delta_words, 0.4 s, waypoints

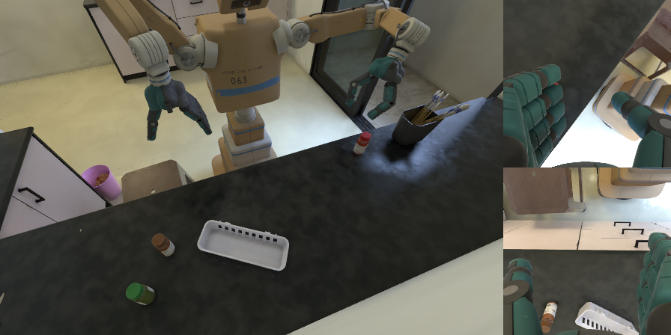R -266 541 588, 0 100 0, 94 0 33, 156, tips 0 -96 181, 43 93 184, 14 93 184, -14 93 184, -43 93 184. L 410 568 713, -44 81 -39, -83 -20 52, 69, tips 0 49 180, 43 -46 184, 14 -46 184, -14 -46 184, -43 -46 184. Camera 1615, -2 80 60, 100 3 0

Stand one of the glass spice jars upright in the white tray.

R right 0 L right 47 down 28 near 35 tipnear 15 cw 7 tipright 2 open 1t500501500i500500500m500500500r500500500l500500500
